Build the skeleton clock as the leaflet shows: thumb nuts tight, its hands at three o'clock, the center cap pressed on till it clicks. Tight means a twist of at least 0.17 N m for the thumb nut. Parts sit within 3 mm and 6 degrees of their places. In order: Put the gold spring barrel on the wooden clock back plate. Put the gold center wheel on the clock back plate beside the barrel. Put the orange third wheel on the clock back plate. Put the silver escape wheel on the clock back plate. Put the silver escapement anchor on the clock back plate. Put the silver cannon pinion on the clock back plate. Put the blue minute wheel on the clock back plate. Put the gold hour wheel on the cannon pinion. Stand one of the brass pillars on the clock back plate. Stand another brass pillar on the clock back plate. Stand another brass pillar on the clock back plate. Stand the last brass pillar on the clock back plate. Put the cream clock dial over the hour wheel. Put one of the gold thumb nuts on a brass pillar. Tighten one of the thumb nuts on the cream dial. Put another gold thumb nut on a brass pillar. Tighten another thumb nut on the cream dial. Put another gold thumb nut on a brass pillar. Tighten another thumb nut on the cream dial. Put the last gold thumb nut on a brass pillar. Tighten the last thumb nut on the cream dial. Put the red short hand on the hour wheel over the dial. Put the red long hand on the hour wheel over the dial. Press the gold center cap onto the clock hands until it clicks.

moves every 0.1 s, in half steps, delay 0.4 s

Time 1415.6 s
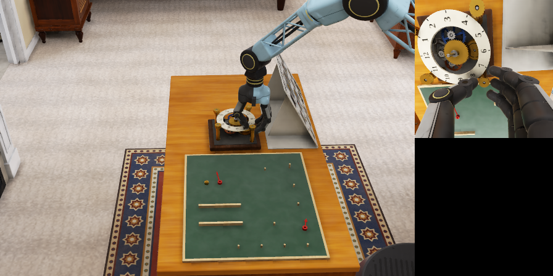C537 R536773627500600500600500491030t500473676i530521677m500527679r470520677e600627574

R497504499500474500500r500501500
R497504499500434500500
R497504502500402500500
R497502502500392500500
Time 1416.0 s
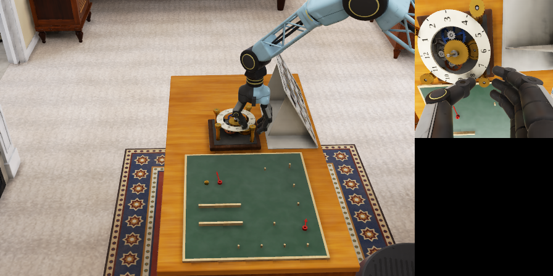C537 R536773627500600500600500491034t500471676i530527678m500528678r470526678e600627574

R497504502498390501500e535474554
R498504501498392501500e536476556
R499504503500390500500e535478554
R497502499500388500500
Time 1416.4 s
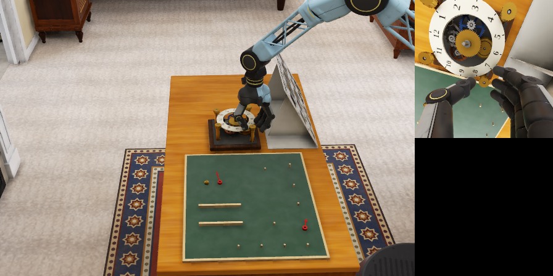C537 R536773627500600501589500546033t500471676i530527678m500528678r470527678e602625581

R497502499500388500500
R498504501497388499500
R498504501497386499500
R497506499498386501500
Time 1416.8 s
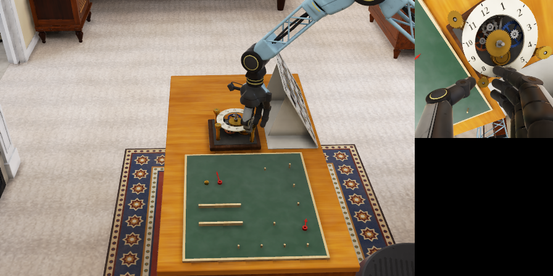C537 R536773627500600501531499595033t500471676i530527678m500528678r470527678e607623591

R497504499500388500500
R497504499500390500500e534494552
R497504502500390500500
R498504504498392501500
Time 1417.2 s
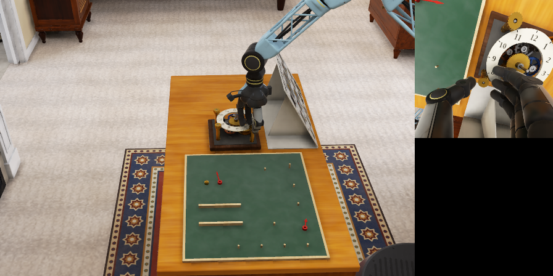C537 R536773627499600500446500584033t500471676i530527678m500528678r470527678e611623602

R498502501497392499500
R497504499499392498500
R498504501500392500500
R498504501500394500500
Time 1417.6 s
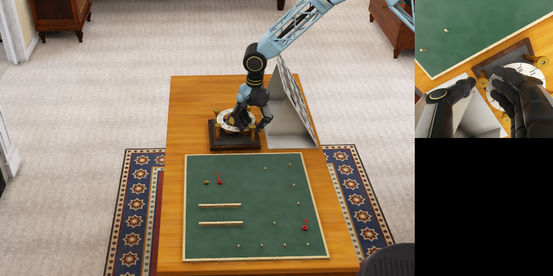C537 R536773628500600500405500532033t500471676i530527678m500528678r470527678e615625612

R498502501500398500500e532506549
R496494500500422500500e532498537
R498484501498454501500e528486520
R498482501500482500500e524478504
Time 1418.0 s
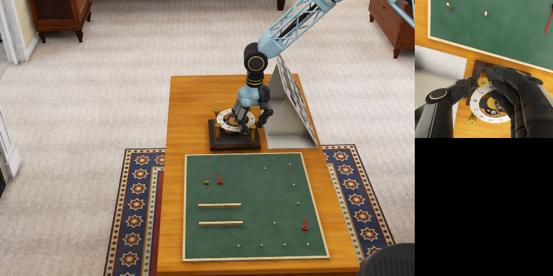C537 R536773628500600500409500459033t500471676i530527678m500528678r470527678e619628621

R499492498500494500500e516482500
hold
hold
hold
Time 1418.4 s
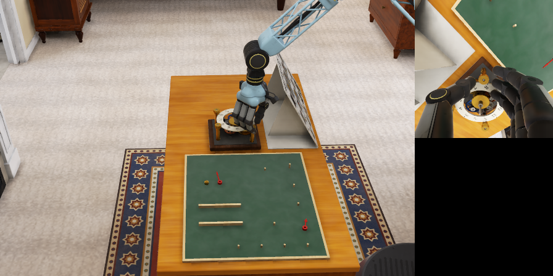C537 R536769628500600500431500427033t500471676i530527678m500528678r470527678e623628627

Rt500498501i500503501m500501501r500503501
Rt500486505i500521504m500514504r500521504
Rt500463506i500552502m500536505r500552502
Rt500449501i500582485m500547501r500582485
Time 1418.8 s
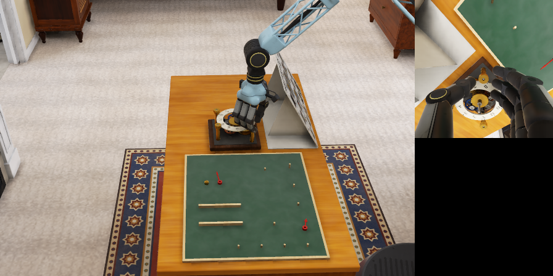C537 R536769628500600500432500427033t500471676i530527678m500528678r470527678e623628627

Rt500451495i500566481m500543496r500573476
Rt500469494m500531494
Rt500485496i500516489r500518487
Rt500491497i500511492m500507498r500507494
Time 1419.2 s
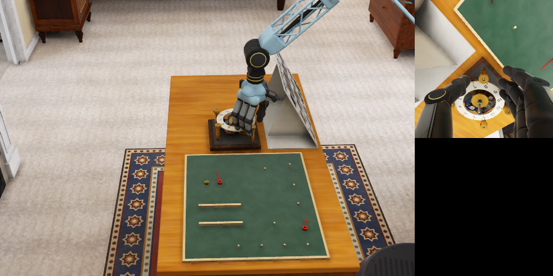C537 R536770628500600500432500427112t500432682i530594677m500568683r470594676e623628627

Rt500495498i500509494r500504497
Rt500500499i500506495m500497500
R497504502499498498500t500506500m500493500
Rt500509500m500491500
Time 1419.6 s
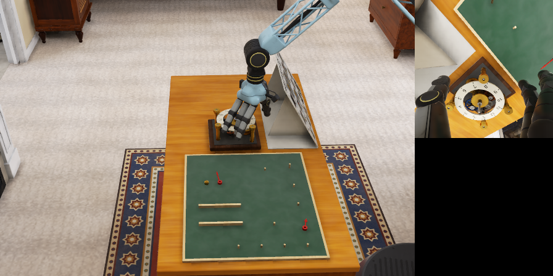C537 R536770628500600500432500427152t500410677i530619662m500590678r470623658e623628627

R498504501500496500500t500510500m500490500
R500504500500496500500t500510500m500490500
R500504500500496500500t500508500m500490500
R498504501500496500500t500507499m500490499
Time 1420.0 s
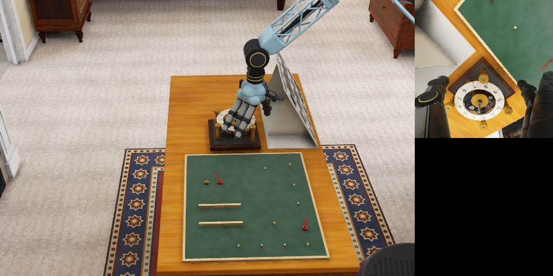C537 R536770628501600499432500426142t500416676i530621660m500581678r470625657e623629627

R497504502500496500500t500506499m500489500
R498502501500496500500t500506499m500489500
R498504501500496500500t500507500m500489500
R497504499500494500500t500508500m500489500
